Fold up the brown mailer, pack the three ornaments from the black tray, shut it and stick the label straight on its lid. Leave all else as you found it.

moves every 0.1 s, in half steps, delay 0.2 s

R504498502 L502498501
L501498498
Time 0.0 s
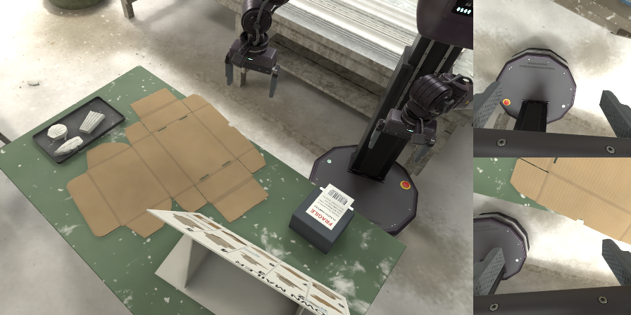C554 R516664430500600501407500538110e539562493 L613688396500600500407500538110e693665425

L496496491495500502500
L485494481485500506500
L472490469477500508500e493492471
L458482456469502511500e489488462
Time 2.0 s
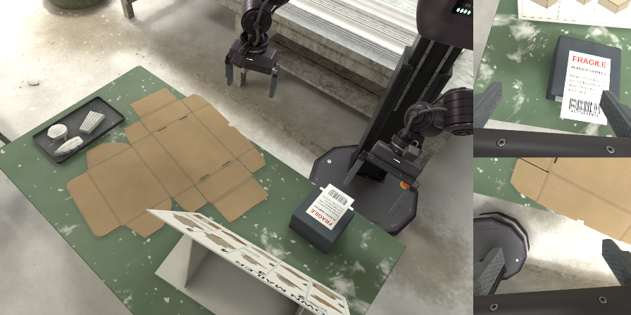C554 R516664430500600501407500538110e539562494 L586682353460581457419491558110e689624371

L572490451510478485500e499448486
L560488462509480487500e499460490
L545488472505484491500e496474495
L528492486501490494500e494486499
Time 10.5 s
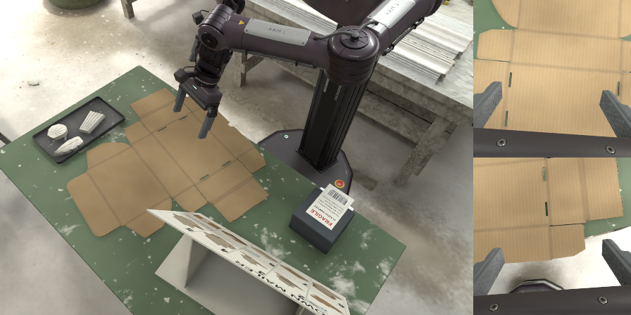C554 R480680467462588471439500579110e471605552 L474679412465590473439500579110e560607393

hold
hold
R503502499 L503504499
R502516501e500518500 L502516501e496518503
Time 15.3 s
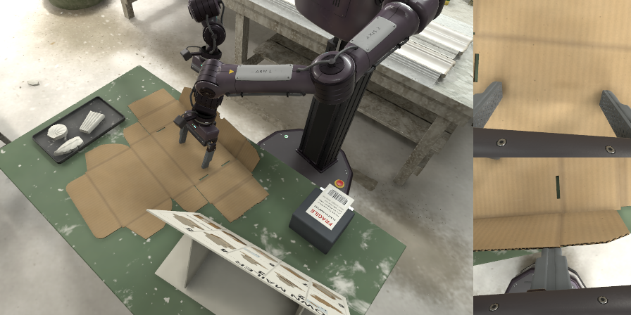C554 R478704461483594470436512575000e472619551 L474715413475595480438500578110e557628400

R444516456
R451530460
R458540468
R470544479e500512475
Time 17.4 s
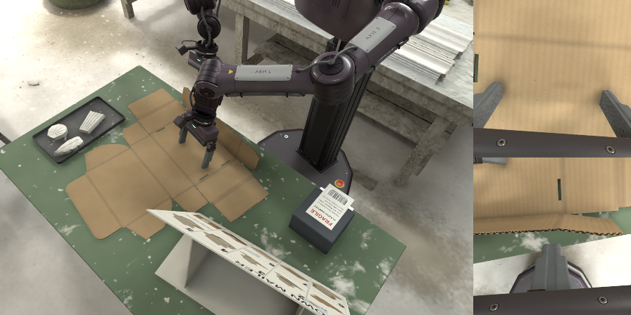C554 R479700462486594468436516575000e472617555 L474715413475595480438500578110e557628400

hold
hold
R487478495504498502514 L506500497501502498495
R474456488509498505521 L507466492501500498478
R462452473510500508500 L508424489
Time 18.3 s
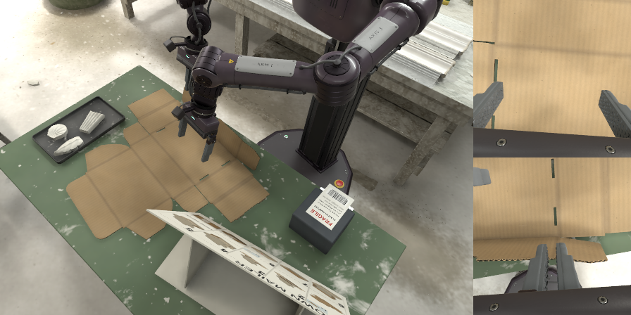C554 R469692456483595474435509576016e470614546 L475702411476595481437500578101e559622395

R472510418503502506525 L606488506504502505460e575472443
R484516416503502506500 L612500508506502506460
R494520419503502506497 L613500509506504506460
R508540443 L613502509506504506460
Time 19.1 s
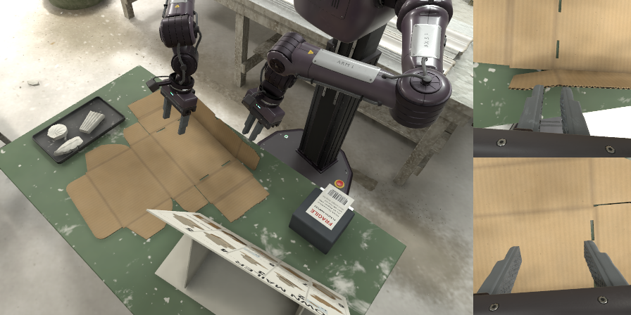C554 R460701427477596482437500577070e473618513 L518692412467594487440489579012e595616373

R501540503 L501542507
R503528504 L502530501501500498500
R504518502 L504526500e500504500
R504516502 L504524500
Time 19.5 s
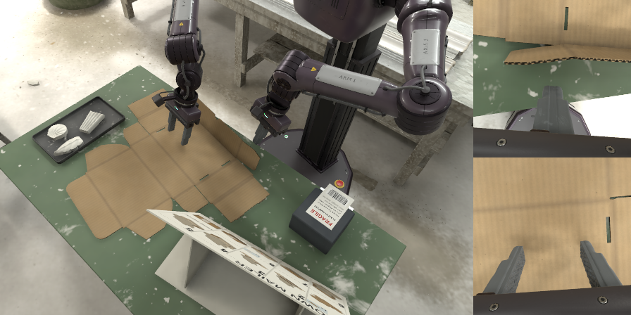C554 R461713427477595482437499577062e474622511 L522705416470595491440488579000e597622374

R502514501 L500520496501500498500
R501518503 L495514477504500497500
R501522503 L486506454505500496500
L486506442506500494500
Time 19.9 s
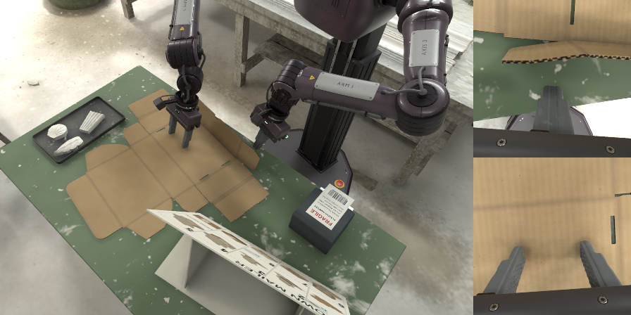C554 R461715427476595481437500577061e475624510 L522710416471595492440489579000e597623374

L483506443505500496500
L468504446
R503522504 L449500452
L431496472e446496511
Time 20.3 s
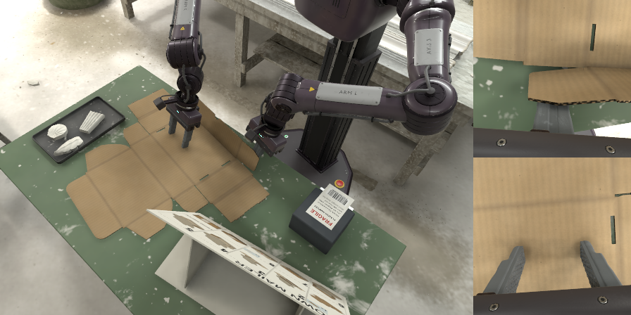C554 R461715427476595481437500577061e475624510 L519712405474596495440488579000e599622374

L426494494e430496519
L432494513
L442492527500500500500
L457492538
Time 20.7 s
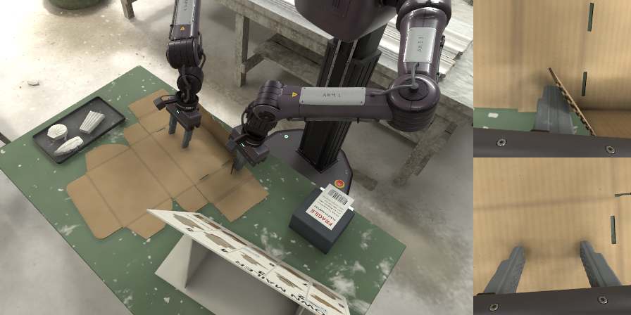C554 R461715427476595481437500577061e475624510 L506712398475597496440488579000e589622376

L467490544
L480488553
L492490557
L501494544
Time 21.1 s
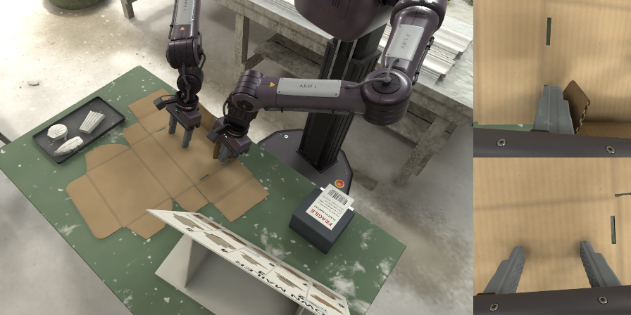C554 R461715427476595481437500577061e475624510 L496710404475597496440488579000e579623381

L504498525
L504500509
L502498496
L498490467e507486492
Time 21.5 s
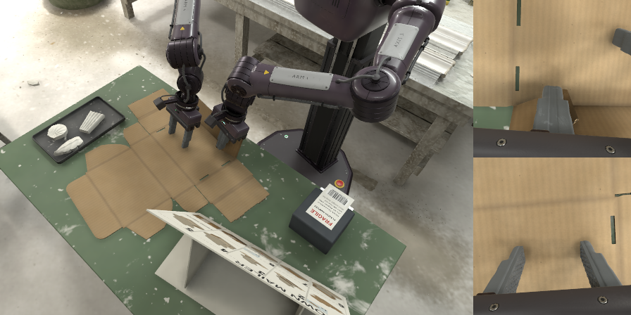C554 R461715427476595481437500577061e475624510 L495708415475597495440488579000e575624383

L495484443e511480488
L496488457
L500496484
hold
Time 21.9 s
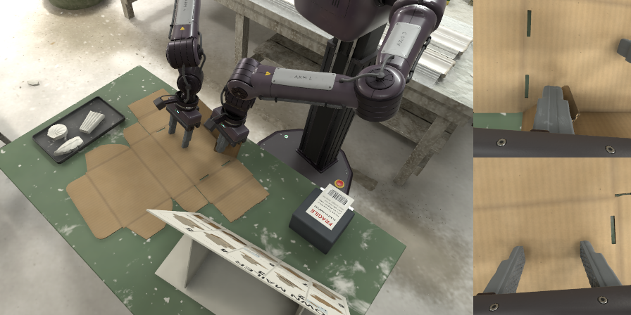C554 R461715427476595481437500577061e475624510 L495707411475597495440488579000e577621381

hold
hold
hold
L497500501
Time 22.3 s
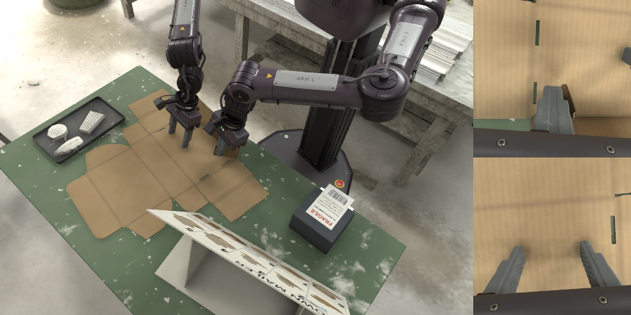C554 R461715427476595481437500577061e475624510 L494706407475597496440488579000e577621381

L496502500
hold
hold
hold
L506470497496498500500
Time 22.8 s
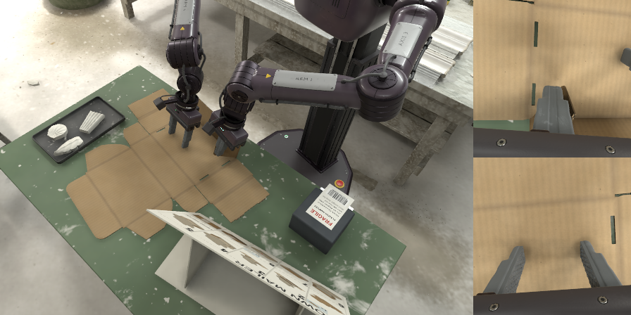C554 R461715427476595481437500577061e475624510 L494706407475597496440488579000e577621381

L511440492492498502500
L503434470489500503500
L495446443488500500500
L484470421488498500500
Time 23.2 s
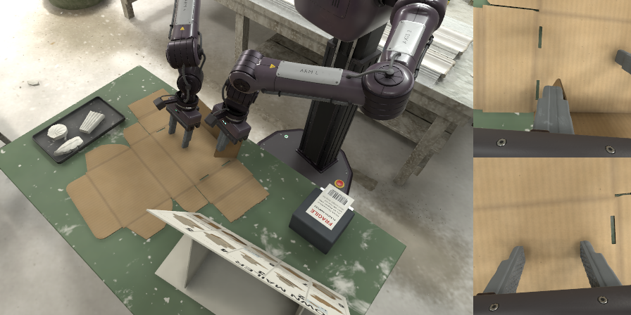C554 R461715427476595481437500577061e475624510 L495698405473596491439490579000e578618380

R501518503500500500503 L475492411491498500500e496482500
R496494500500500500503 L474504406491498500500e492488502
R485466499500502500475 L473506408490496501500e488494505
R456444501499502502500 L480516412491496500500
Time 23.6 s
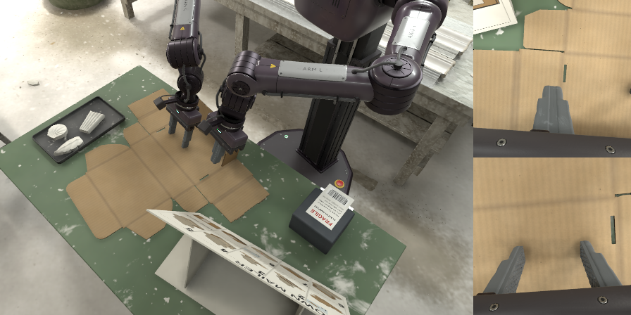C554 R461715427476595480437500577062e475624510 L491692387473595484438496579000e579613379

R429440509498500504460 L490526422493498501500
R411456522495500504460 L504550443495500502500
R403476531495500504460 L513570464
R408496548498500504468e491488525 L509558484497500501500
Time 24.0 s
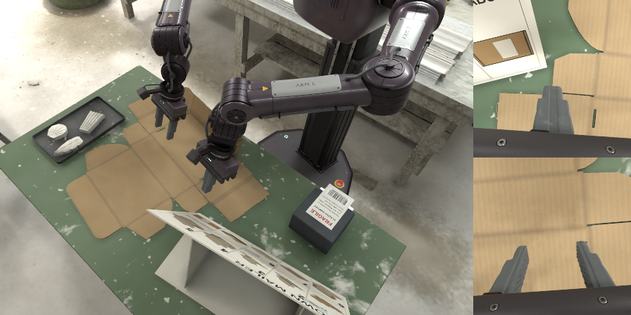C554 R449705427475595480437500578046e473619512 L487698368474594478437501577000e577613380

R420508563501502503475 L503536499
R427516572 L502524505
R437524570 L502520505
R462536545502500501500 L501518503
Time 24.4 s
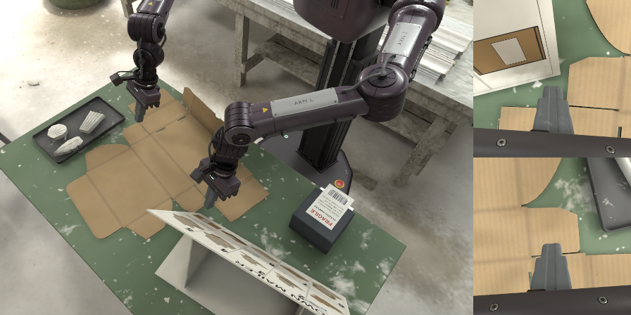C554 R429705439472594479438499578000e470616520 L488709365474594477437502578000e577619381

R485544519 L503516504
R501536503 L503516504
R505522498 L501514503
R505514498 L501514503
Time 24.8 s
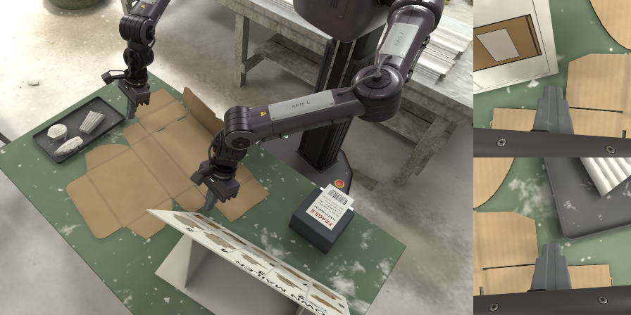C554 R421713447472594480438498578000e470619525 L487713366474594477437502578000e576621382

R505512498 L500512504e485504510
R509506496 L497506510e483500511
R513504489 L492506514
R515504485 L490504518
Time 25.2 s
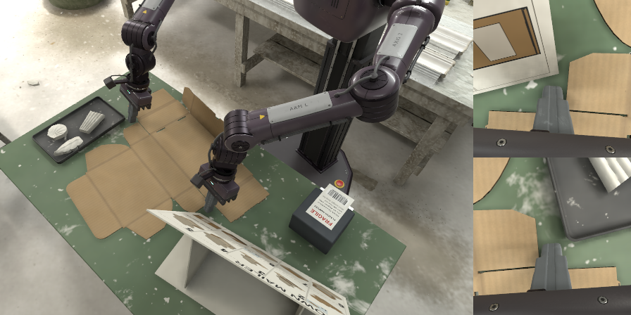C554 R422716446472594480438498578000e471621524 L487716366473593476437502577000e575622383

R514502483 L488504518
R511496488 L491496513
R508486489 L492488511
R511476488 L493476512
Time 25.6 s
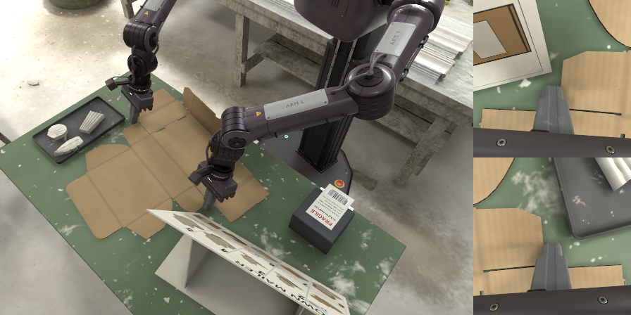C554 R423716445471594481438497579000e471622522 L486716367474593475437503577000e573622384

R515466485 L493466517
R519460481e498482487 L487458520
R522456473e500482484 L479456525
R525458463496498498500e502484476 L469458531
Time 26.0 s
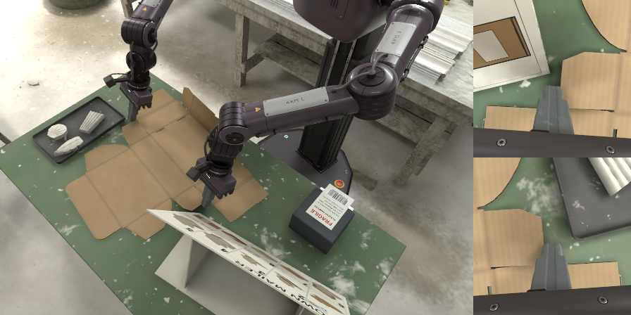C554 R423711444471594482439496579000e471620523 L485711368475593475436503577000e574620383

R529462455495498497500 L462462536505502503500
R534472446488494489500 L454472543513506509500
R536484438480488482500 L447484546523510517500
R532496442477488480500 L453496540523510520500
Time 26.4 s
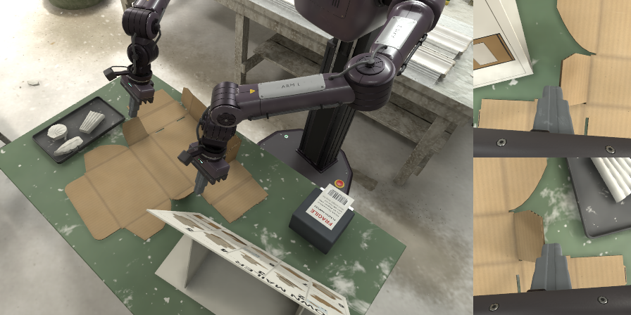C554 R428701438472594479438499578000e470615520 L480701373473594477437501578000e570616384

R536504447476488482500 L456502542523512521500e498512504
R537518454476490482500 L464516544523512521500
R534532462477490483500 L471532541522510519500
R528548470484492487500 L480548532516506513500
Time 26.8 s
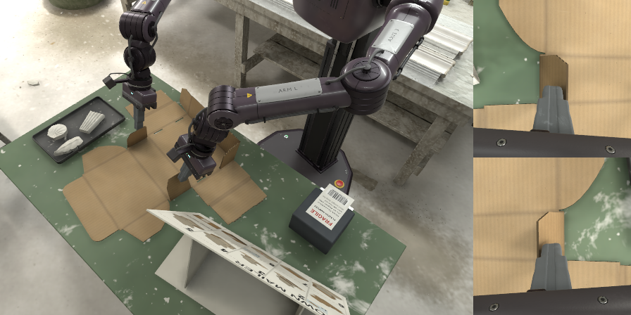C554 R434702425488591461432521571000e471618519 L468702383459591497446478581000e570619385

R519554478492496493500 L486554522508504507500
R510540490 L493542512
R504518500 L501518503
R499480511506504506500 L510480494493496496500
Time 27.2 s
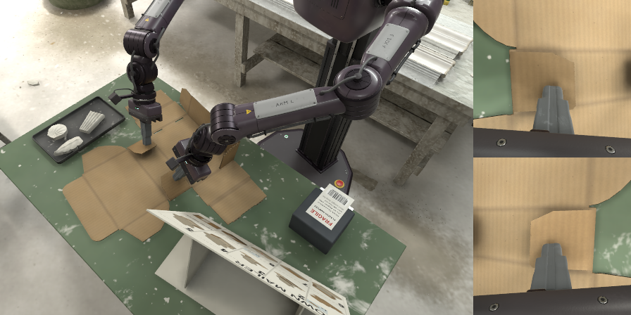C554 R439712418498588452432533565000e473625516 L464712389452587508451466581000e569626388

R491448520513506509500e492466502 L518450485487494491500
R482428529516508513500e486450504 L524430477484492487500
R477428533518508517500 L531428476482490483514
R479442518518510517500 L530442498479490480512
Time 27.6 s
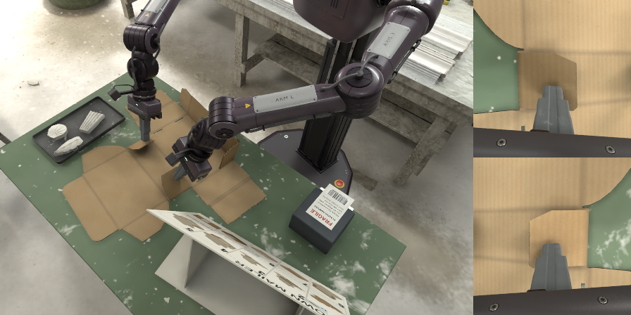C554 R437706421492590458432526569000e473623517 L466706387456590501448474581000e569624387

R480458498515510518500 L527462530480490478540
R474472486515508518500 L523488563484492480540e453482536
R462476482515508515500 L518508585488494484540e452496542
R458482481509506509500 L512524595496496491540e459514541
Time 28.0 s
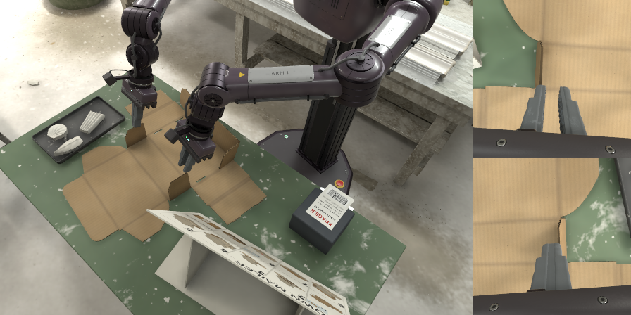C554 R433696424479593469435510575000e471615515 L471696387468594486440491580015e566616388

R460492485503502506500 L508534589499498497540
R477496492 L510546558500500500540
R496498498 L513556526500500500540
R504498502500500500500 L514554508500500500531
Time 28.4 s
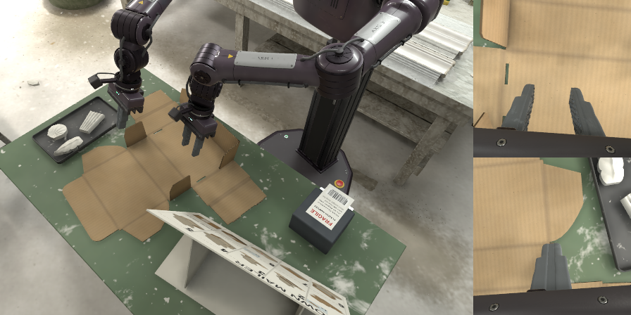C554 R423693419470593476437500578000e476612502 L474702408475595481437500578047e558618395

L511544506
L507530504
R504498502 L504518502
L502514501
